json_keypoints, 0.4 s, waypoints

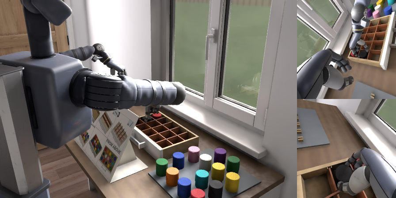R 662 -14 70, -7 25 -97, 95 30 1, 31, tips 14 15 124, 15 75 125, 6 45 63, -10 43 56, -22 42 51. L 654 159 243, 3 -9 -100, -31 95 -9, 16, tips 15 -31 125, 24 -62 125, 7 -63 125, -10 -40 66, -21 -39 60. Camera -529 -745 753, 79 48 -38, 51 -86 -2
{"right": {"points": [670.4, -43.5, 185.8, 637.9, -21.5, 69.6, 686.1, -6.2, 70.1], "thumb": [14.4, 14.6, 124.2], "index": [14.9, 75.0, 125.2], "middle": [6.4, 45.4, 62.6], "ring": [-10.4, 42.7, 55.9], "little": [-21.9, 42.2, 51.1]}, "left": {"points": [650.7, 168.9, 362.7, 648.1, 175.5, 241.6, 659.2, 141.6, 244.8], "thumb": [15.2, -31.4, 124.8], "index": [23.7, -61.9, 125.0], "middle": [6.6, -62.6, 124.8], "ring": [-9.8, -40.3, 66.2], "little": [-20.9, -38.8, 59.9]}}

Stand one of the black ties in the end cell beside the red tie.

{"right": {"points": [669.8, -43.9, 185.1, 635.3, -22.5, 69.0, 687.3, -5.9, 69.4], "thumb": [14.3, 11.0, 124.1], "index": [15.0, 78.0, 125.4], "ring": [-10.6, 43.0, 55.6], "little": [-21.5, 42.2, 51.1]}, "left": {"points": [650.7, 168.5, 362.7, 648.2, 175.1, 241.6, 659.2, 141.3, 244.8], "thumb": [15.2, -31.5, 124.8], "index": [23.7, -61.8, 125.0], "middle": [6.6, -63.5, 125.4], "ring": [-9.9, -40.3, 66.2], "little": [-20.7, -38.7, 59.9]}}
